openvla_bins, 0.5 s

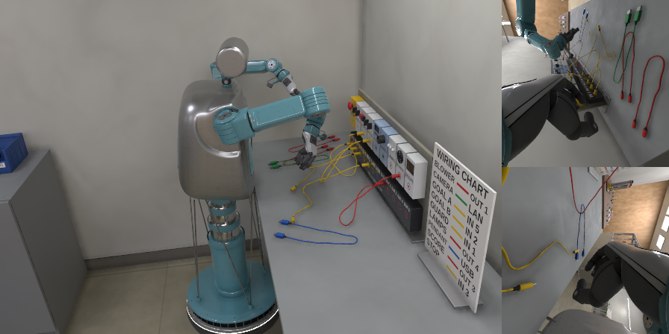R 183 1 1781, -58 78 23, 21 42 -89, 11, tips 17 28 107, 17 66 108, 6 43 74. L 253 -320 2184, 73 59 35, -9 -43 90, 11, tips 18 -28 106, 17 -66 108, 7 -43 74. Base. Camera 921, -9 -89 -44

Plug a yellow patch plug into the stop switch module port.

120 131 144 121 66 98 31 128 128 128 128 128 128 128 128 128 128 128 128 128 128 128 30 128 128 128 128 128 128 128 128 128 128 128 128
